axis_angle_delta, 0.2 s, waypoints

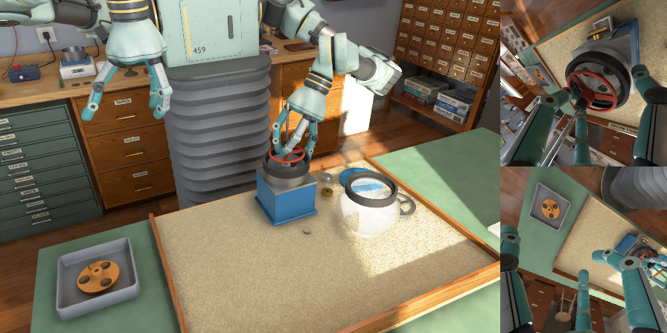R 497 -223 1136, 0 0 -100, -6 100 0, 83, tips 0 -101 136, 20 12 146, -20 11 146. L 455 62 963, 13 -52 -84, -19 82 -54, 55, tips 0 84 145, 9 -7 148, -7 -9 146. Base. Camera 1120 -246 1393, -80 26 -55, 33 94 -3

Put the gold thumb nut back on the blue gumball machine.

right position: 0.0 0.1 0.0; rotation: 0.87 0.48 0.03 0.1; gripper: 8.3; thumb: 0.0 0.0 0.1; index: 0.0 0.0 0.0; middle: 0.0 -0.1 -0.1
left position: -0.1 0.1 -1.6; rotation: 0.88 0.45 0.15 1.3; gripper: 3.9; thumb: 0.0 -0.1 -0.1; index: -0.9 0.8 -0.6; middle: 0.8 1.0 -0.6
base: 0.0 -0.1 0.0
